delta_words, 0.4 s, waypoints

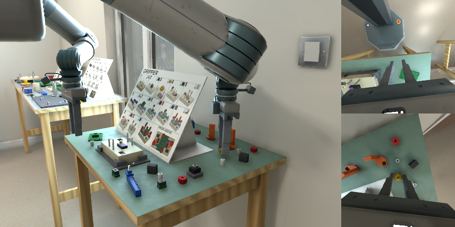R 176 339 827, 0 100 -1, 10 0 -99, 33. L -347 312 931, 0 100 0, -60 0 80, 28. Base. Camera 367, 0 25 97, 100 0 0

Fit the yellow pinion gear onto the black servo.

R left 16 up 147 near 26 ccw 2 close 6 L right 0 B500500500
